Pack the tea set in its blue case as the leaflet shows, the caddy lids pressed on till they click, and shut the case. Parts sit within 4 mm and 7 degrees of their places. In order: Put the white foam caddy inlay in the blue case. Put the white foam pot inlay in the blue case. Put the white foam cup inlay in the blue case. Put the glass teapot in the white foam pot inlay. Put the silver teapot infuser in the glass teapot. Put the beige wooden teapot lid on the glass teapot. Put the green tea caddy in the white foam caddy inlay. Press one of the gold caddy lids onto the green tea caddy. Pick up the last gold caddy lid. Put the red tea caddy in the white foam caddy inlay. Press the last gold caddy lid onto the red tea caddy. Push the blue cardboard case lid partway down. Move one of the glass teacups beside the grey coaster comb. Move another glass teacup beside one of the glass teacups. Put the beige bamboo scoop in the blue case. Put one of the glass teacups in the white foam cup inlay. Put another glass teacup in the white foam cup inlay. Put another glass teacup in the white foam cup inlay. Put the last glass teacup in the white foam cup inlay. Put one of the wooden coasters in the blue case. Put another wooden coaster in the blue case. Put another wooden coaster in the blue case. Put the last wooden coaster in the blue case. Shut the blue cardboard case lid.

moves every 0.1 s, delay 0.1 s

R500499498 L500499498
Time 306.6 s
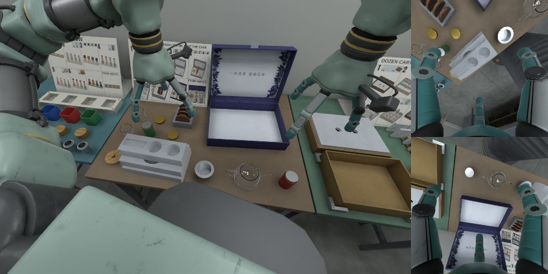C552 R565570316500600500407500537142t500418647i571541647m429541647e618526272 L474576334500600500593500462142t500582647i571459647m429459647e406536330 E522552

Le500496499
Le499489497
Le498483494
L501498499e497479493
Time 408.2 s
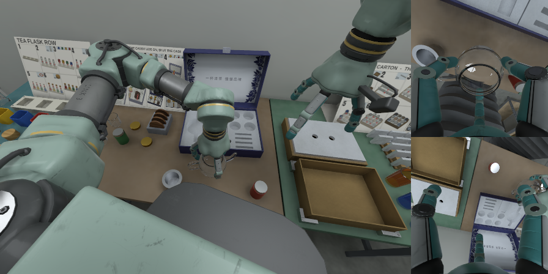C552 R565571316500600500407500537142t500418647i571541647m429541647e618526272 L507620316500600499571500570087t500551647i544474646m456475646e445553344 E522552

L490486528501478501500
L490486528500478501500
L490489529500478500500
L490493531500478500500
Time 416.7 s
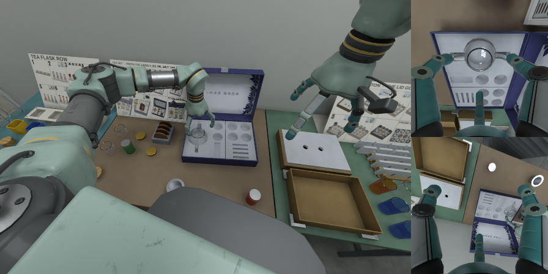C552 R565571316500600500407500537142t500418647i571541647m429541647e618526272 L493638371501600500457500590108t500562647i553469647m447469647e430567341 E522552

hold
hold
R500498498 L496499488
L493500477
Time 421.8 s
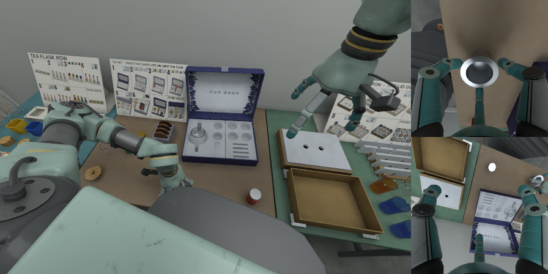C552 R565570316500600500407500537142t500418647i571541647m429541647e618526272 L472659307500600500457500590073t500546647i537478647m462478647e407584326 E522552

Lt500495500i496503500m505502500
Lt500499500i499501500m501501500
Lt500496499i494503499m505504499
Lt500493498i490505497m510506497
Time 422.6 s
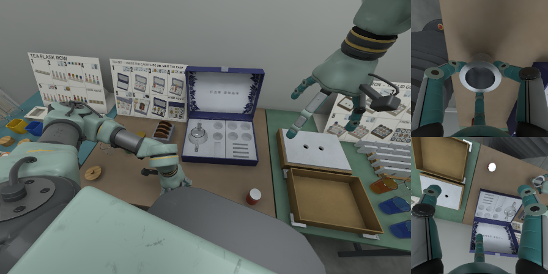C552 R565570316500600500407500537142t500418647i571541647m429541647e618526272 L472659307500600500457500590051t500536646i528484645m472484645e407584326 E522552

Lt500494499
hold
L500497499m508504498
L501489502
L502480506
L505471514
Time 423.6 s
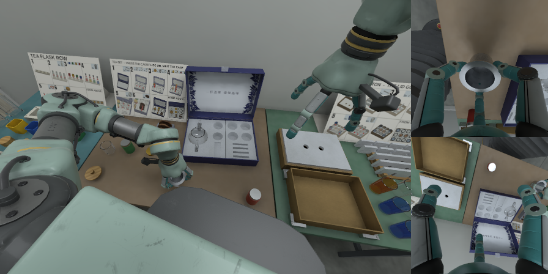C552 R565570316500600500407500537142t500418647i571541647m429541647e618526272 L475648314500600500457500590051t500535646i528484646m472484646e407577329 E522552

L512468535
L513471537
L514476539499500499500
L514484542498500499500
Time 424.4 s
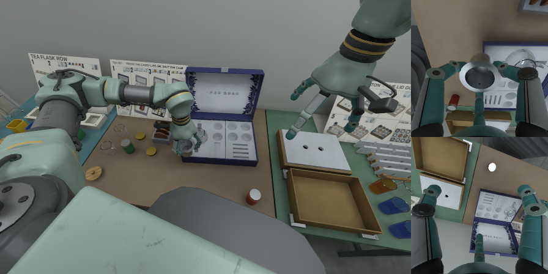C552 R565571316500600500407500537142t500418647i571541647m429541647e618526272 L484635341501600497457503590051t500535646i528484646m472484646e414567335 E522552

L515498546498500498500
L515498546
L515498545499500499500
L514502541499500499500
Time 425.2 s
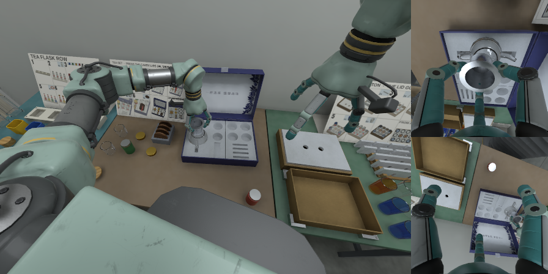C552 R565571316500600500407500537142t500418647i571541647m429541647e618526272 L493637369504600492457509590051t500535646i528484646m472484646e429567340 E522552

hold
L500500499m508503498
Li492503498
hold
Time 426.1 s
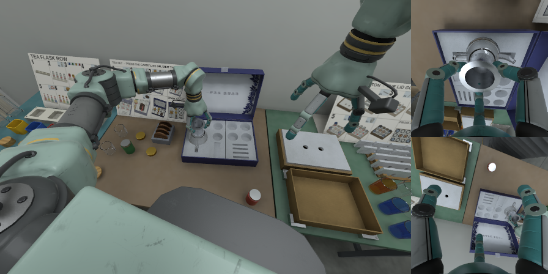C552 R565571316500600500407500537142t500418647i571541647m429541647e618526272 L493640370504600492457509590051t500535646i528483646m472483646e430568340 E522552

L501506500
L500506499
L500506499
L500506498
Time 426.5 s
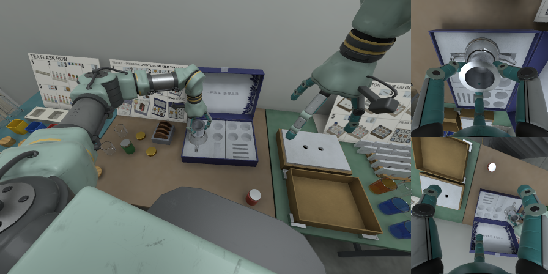C552 R565571316500600500407500537142t500418647i571541647m429541647e618526272 L493642371504600492457509590051t500535646i528483646m472483646e431570340 E522552

L500506498
L500506499
L500506499
L500506499
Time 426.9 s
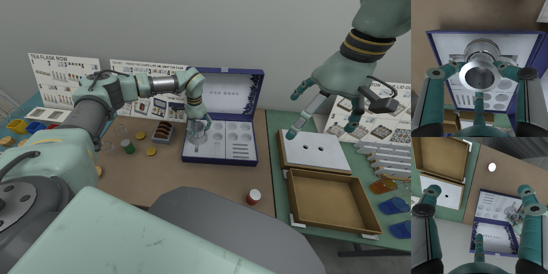C552 R565571316500600500407500537142t500418647i571541647m429541647e618526272 L493645371504600492457509590051t500535646i528483646m472483646e431571340 E522552

L501506498
L500506498
L500505498
L500505499
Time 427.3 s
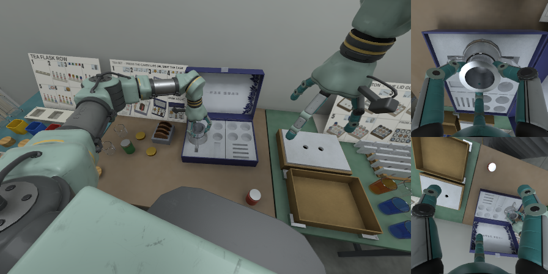C552 R565571316500600500407500537142t500418647i571541647m429541647e618526272 L493648371504600492457509590051t500535646i528483646m472483646e431573339 E522552

L501504499
hold
Li491503497
hold
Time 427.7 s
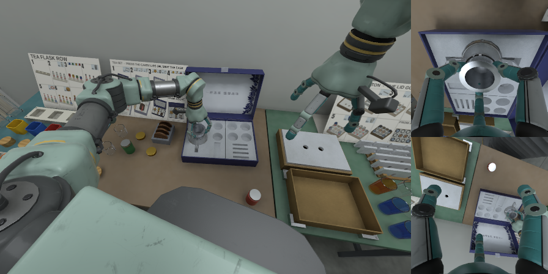C552 R565571316500600500407500537142t500418647i571541647m429541647e618526272 L494649371504600492457509590051t500535646i528483646m472483646e432574339 E522552

hold
L499499498t500497499i495502499m504502499
L499500498t500499500i500501500m501500500
L499501498t500502500i501500500m499499500
L499502499t500503500i502499500m498499500
L499503499t500505500i503498500m497499500
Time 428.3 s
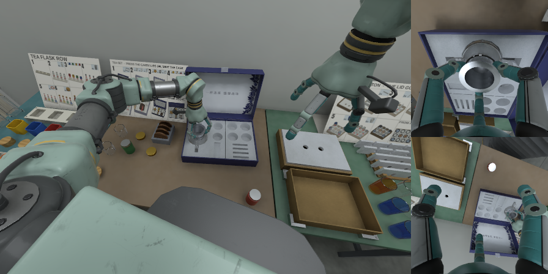C552 R565571316500600500407500537142t500418647i571541647m429541647e618526272 L493650371504600493457508590053t500535646i529482646m471482646e432574339 E522552

L500498499t500506501i505497500m495498500
Lt500508501i505498500
Lt500508501
Lm498499500
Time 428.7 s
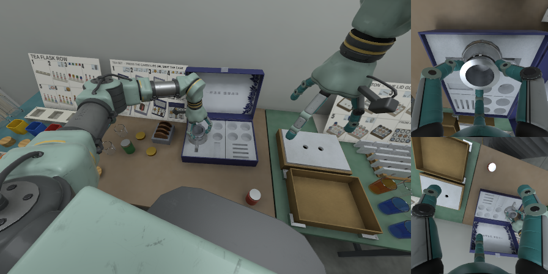C552 R565571316500600500407500537142t500418647i571541647m429541647e618526272 L493650371504600493457508590064t500541646i534480646m466480646e432574339 E522552

Lt500500501
L500498498t500498500
Lt500504500i506497500m494497500
Lt500514500i513493501m488493501
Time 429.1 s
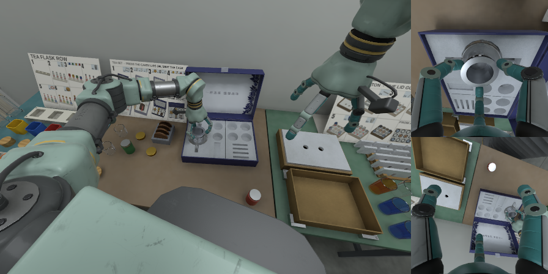C552 R565571316500600500407500537142t500418647i571541647m429541647e618526272 L493650371504600493457509590068t500543647i535480646m464479646e432574339 E522552

Lt500516500i513492501m487493501
Lt500509500m491495500
Lt500502500
hold
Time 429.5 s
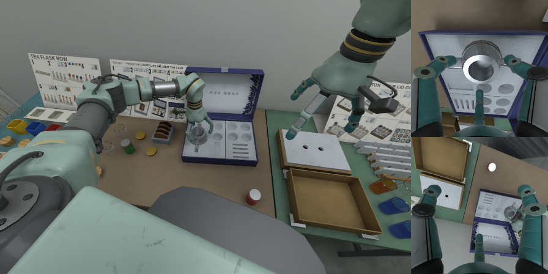C552 R565571316500600500407500537142t500418647i571541647m429541647e618526272 L493650371504600493457509590097t500558647i548472647m452472647e432574339 E522552

Lt500499500
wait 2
L500487499
L498475499
L489464495500498500500
L477462490501496501500
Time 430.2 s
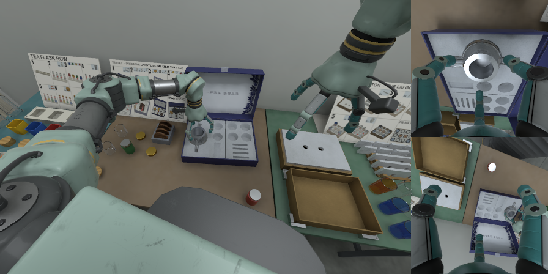C552 R565571316500600500407500537142t500418647i571541647m429541647e618526272 L493647371504600493457509590098t500557647i549471647m451472647e431572339 E522552

L463471485501493501500
L454483481501491502500
L448492479501490502500
L446496477501489502500
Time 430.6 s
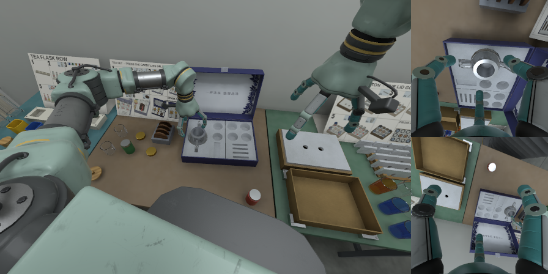C552 R565571316500600500407500537142t500418647i571541647m429541647e618526272 L483637367504600494451507587098t500557647i549471647m451472647e419566337 E522552

L446497477502489502500
L447497477502489502500
L447497478501489502500
L447496478501489502500
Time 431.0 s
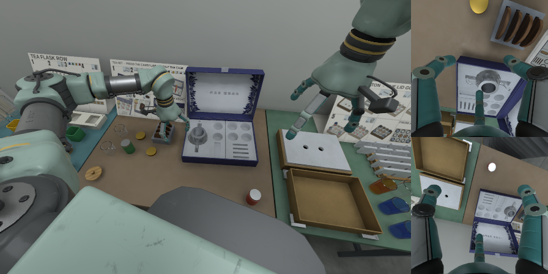C552 R565571316500600500407500537142t500418647i571541647m429541647e619526272 L465636360502600497440504580098t500557647i549471647m451472647e403565328 E522552

L446496478501490502500
L446497478502490501500
L446499478502490501500
L447501478501490501500
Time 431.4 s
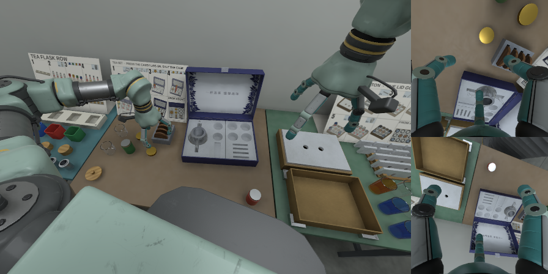C552 R565571316500600500407500537142t500418647i571541647m429541647e619526272 L447635354501600499431502572098t500557647i549471647m451472647e388562317 E522552

L447504478500490501500
L447506478500490501500
L447508478500491501500
L447508478500491501500
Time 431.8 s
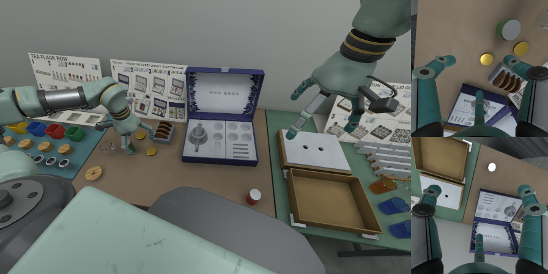C552 R565571316500600500407500537142t500418647i571541647m429541647e619526272 L429637347500600500423500563098t500557647i549471647m451472647e377558303 E522552

L447509478500491500500
L446509479500491500500
L446509479500491500500
L447509479500491500500
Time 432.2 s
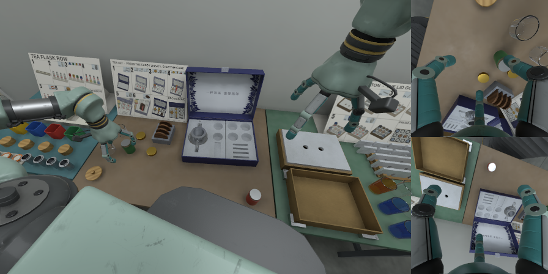C552 R566571316500600500407500537142t500418647i571541647m429541647e619526272 L411640340500600500416500555098t500557647i549471647m451472647e370553290 E522552

L447509479500491500500e489489470
L447509479500491500500
L447511479501491500500
L449515480500492501500
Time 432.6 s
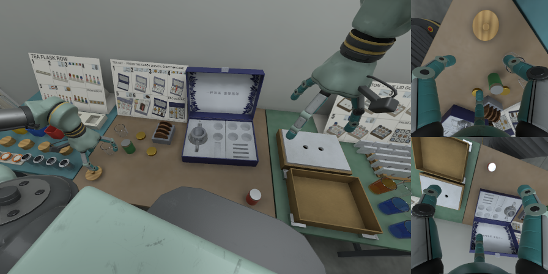C552 R566571316500600500407500537142t500418647i571541647m429541647e619526272 L393644334500600499411501546098t500557647i549471647m451472647e366548279 E522552

L460522484500494501500
L473528489500496501500
L486529493
L494524496
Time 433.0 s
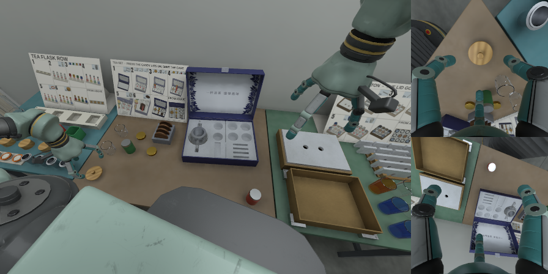C552 R566571317500600500407500537142t500418647i571541647m429541647e619526273 L378651329500600499408500539098t500557647i549471647m451472647e365547276 E522552

L499514498501499500500
hold
hold
L501499498500500500500
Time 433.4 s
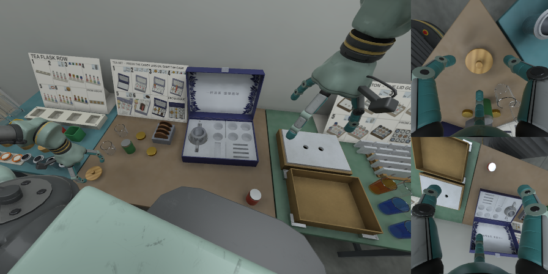C552 R566571316500600500407500537142t500418647i571541647m429541647e619526272 L376658328500600500407500537098t500557647i549471647m451472647e366549278 E522552

hold
hold
L500506500t500492500i494504500m507504500
L500513500t500488500i491506500m510506500
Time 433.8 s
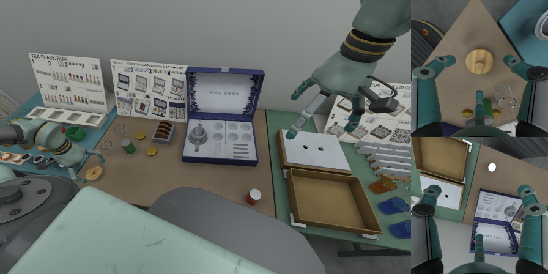C552 R566571317500600500407500537142t500418647i571541647m429541647e619526272 L376658328500600500407500537098t500557647i549471647m451472647e366549279 E522552

L500518499i491506500m510506500
L500519498t500490500i490506500m510506500
L500516498t500489500i489506500m510506500
L500512498t500488500i489506500m511506500
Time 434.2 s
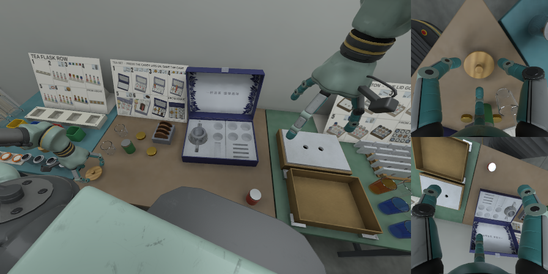C552 R566571317500600500407500537142t500418647i571541647m429541647e619526272 L376664328500600499407500537073t500544647i539478647m462478647e367551282 E522552

Lt500488500i489506500m511506500
Lt500496499i495503498m504502499
Lt500494498i491505497m508504497
Lt500493497i491505496m510506496
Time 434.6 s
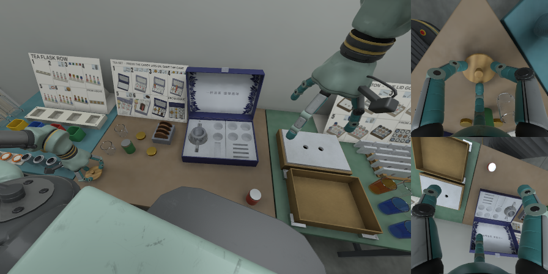C552 R566571316500600500407500537142t500418647i571541647m429541647e619526272 L376667328500600500407500537049t500532647i528484647m471483647e367553284 E522552

Lt500493498i491505497m509506497
Lt500495499m506504499
Lt500503502i504498503m497498503
Lt500502502i503498503m497498503
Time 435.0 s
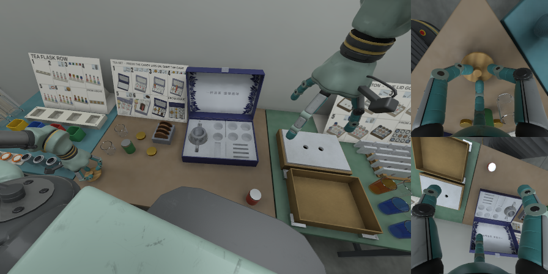C552 R566571316500600500407500537142t500418647i571541647m429541647e619526272 L376667328500600500407500537029t500524644i518489643m481489643e368553284 E522552

Lt500499502i501499503m500500502
L501499499i498501501
Lt500496501i497502501m503502501
Lt500495500i496502500m504502500
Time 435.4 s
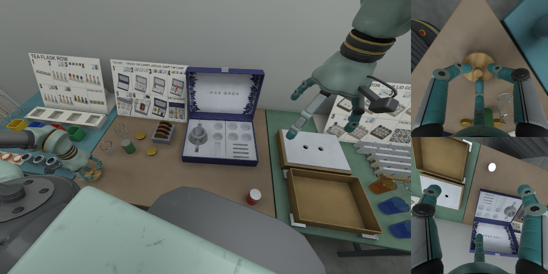C552 R566571316500600500407500537142t500418647i571541647m429541647e619526272 L376667328500600500407500537032t500525647i521488646m480488646e367553284 E522552

Lt500495500i496503500m504502500
Lt500494500i495503500m505503500
Lt500495500i496503500m504502500
Lt500495500i499500500m504502500
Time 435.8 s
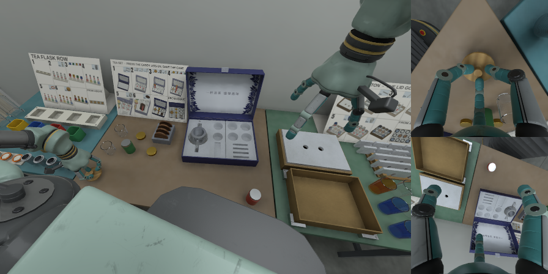C552 R566571317500600500407500537142t500418647i571541647m429541647e619526273 L376667328500600500407500537023t500519647i517490647m484491647e367553284 E522552

Lt500494500i501500500m505503500
Lt500495500
L501499499t500499500i501500500m505503500
Lm505503500
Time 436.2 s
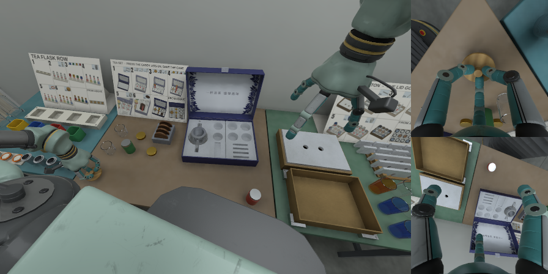C552 R566571317500600500407500537142t500418647i571541647m429541647e619526273 L376667328500600500407500537014t500513647i517490647m489494647e367553284 E522552

Lt500497499i498502499m502501499
Lt500493497i492504497m505503497
Lt500489495i487507494m508505494
Lt500489495i486508493m511506493
hold
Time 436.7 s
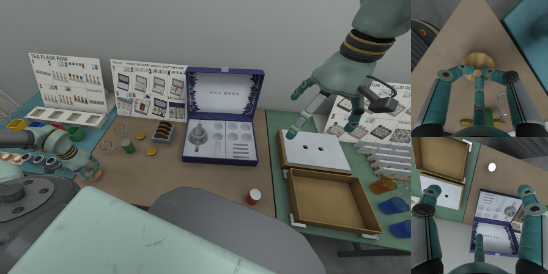C552 R566571316500600500407500537142t500418647i571541647m429541647e619526272 L376667328500600500407500537011t500512647i516490647m492495646e367553284 E522552

Li488508493
hold
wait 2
L501487499
L502475499
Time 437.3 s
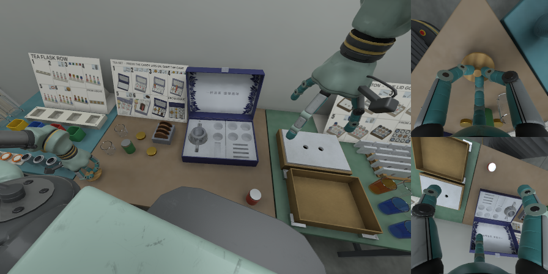C552 R566571316500600500407500537142t500418647i571541647m429541647e619526272 L376667328500600500407500537010t500511646i516490646m492495646e367553284 E522552

L506461500i489509494
L512455502
L524457505e496493486
L536464509
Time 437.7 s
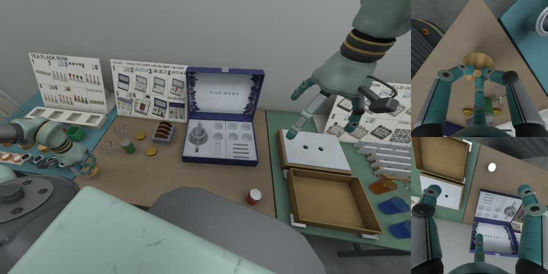C552 R566571316500600500407500537142t500418647i571541647m429541647e619526272 L379655328500600500407500537010t500511646i516490646m492495646e366549278 E522552

L545472512
L549478514
L550480514
L550480514
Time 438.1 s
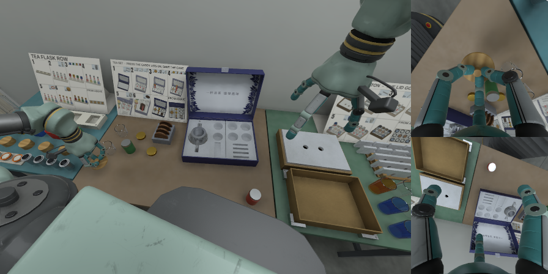C552 R566571317500600500407500537142t500418647i571541647m429541647e619526272 L393646333500600500407500537010t500511646i516490646m492495646e366549279 E522552

L550481514
L551482514
L552484515i489510494m510505494
L552487516
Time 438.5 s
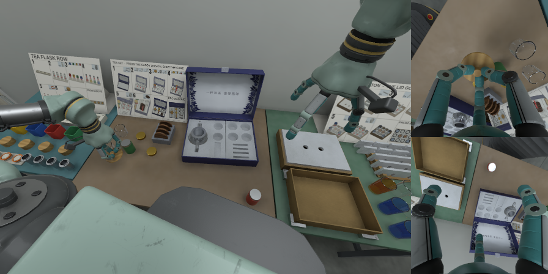C552 R566571316500600500407500537142t500418647i571541647m429541647e619526272 L410640338500600500407500537010t500511646i516490646m492495646e368552287 E522552

L552490518
L552493519
L552495520
L552496520
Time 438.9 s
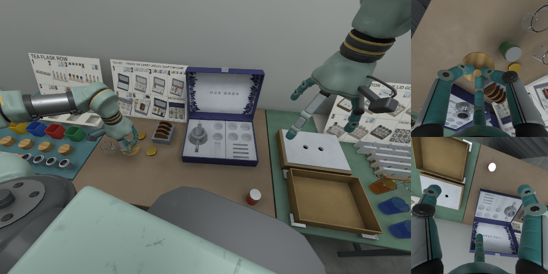C552 R566571316500600500407500537142t500418647i571541647m429541647e619526272 L427637344500600500407500537010t500511646i516491646m492495646e374557299 E522552

L552496520
L552497520e537511543
L551497521
L551497521
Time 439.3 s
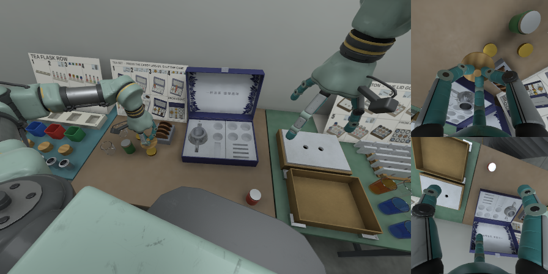C552 R565571316500600500407500537142t500418647i571541647m429541647e619526272 L444637351500600499407500537010t500511646i516491646m492495646e385562313 E522552

L551497521
L551497520
L551496520
L551496520501500500500
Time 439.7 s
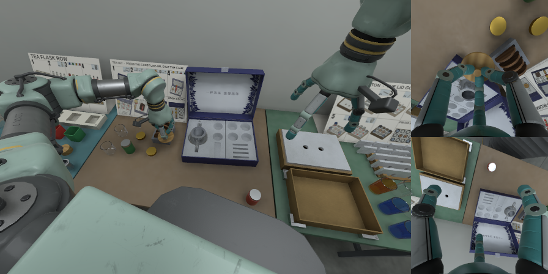C552 R565571316500600500407500537142t500418647i571541647m429541647e619526272 L461636358500600499407500537010t500511646i516491646m492495646e398564325 E522552

L552496520t501491495i488510493m509505495
L552496520
L552497519
L551499519
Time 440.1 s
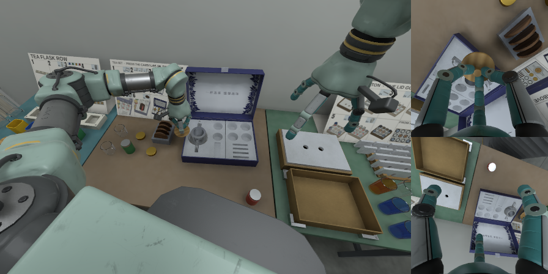C552 R565571316500600500407500537142t500418647i571541647m429541647e618526272 L478635366500600500407500537010t500511646i516491646m492495646e413566334 E522552

L544506516
L535513513
L521518507
L510517503
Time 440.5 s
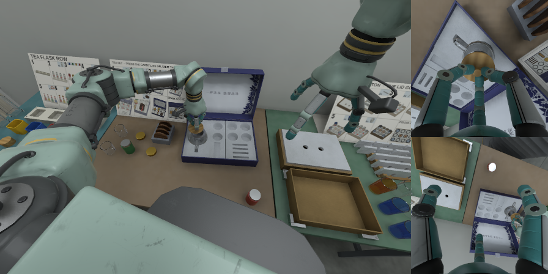C552 R565571316500600500407500537142t500418647i571541647m429541647e618526272 L492638371500600500407500537010t500511646i516491646m492495646e429568340 E522552

L502512500
Lt501490495m508504495
hold
hold
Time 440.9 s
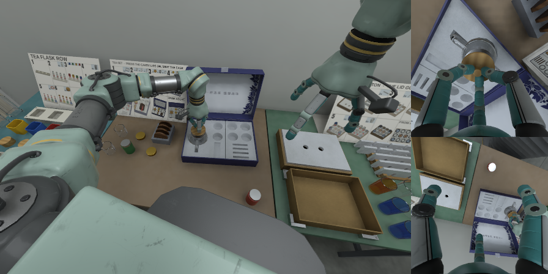C552 R565571316500600500407500537142t500418647i571541647m429541647e618526272 L494642372500600500407500537010t500511646i516491646m492495646e432571340 E522552

Lt501491496
Lt501491496
L500499499t501490495m507504496
L500501500t501490495
L501502500t501490495
L501503500t501490495
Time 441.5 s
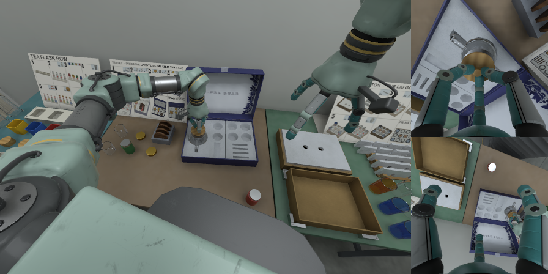C552 R565571316500600500407500537142t500418647i571541647m429541647e618526272 L494643372500600500407500537010t500511646i516491646m492495646e432572340 E522552

L501504500t501490495
L500504500t501490495
L500504499t501490495i487510493
L500504499t501490495
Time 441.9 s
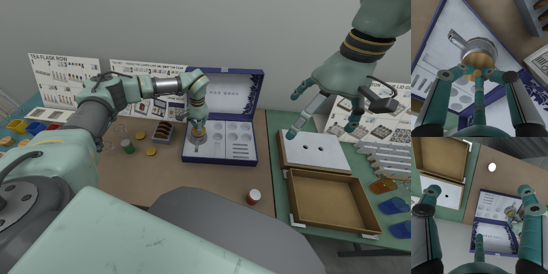C552 R565571316500600500407500537142t500418647i571541647m429541647e618526272 L494645373500600500407500537010t500511646i516491646m492495646e433573340 E522552

L500504498t501490495
L500503499t501490495
L500503499t501490495
L500504499t501490495
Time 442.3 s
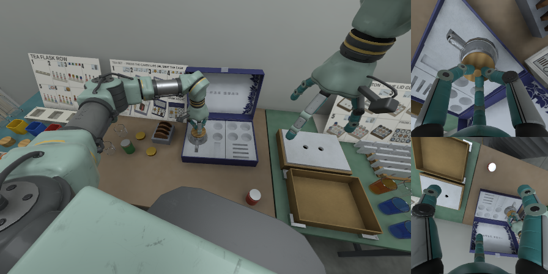C552 R565571316500600500407500537142t500418647i571541647m429541647e618526272 L494647373500600500407500537010t500511646i516491646m492495646e433574340 E522552

L501504499t501490495
L501504499t501490495
L500503498t501490495
L500498498t501490495
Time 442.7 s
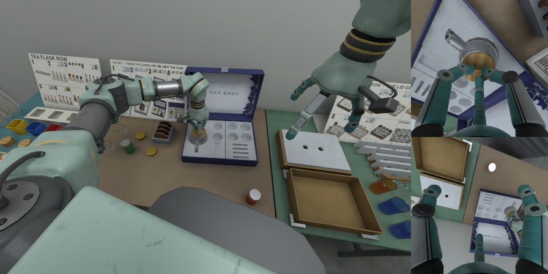C552 R565571316500600500407500537142t500418647i571541647m429541647e618526272 L494648373500600500407500537010t500511646i516491646m492495646e433575340 E522552

Lt501490495
Lt501490495
Lt501490495
Lt501490495
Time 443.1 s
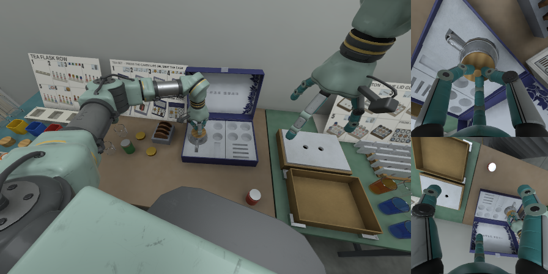C552 R565571316500600500407500537142t500418647i571541647m429541647e618526272 L494648373500600500407500537010t500511646i516491646m492495646e433575339 E522552

Lt501490495
Lt501494497i492506496m504502498
Lt500499500i499501500m501500500
Lt500501500i501499500m499499500
Lt500502500i502499500m498499500
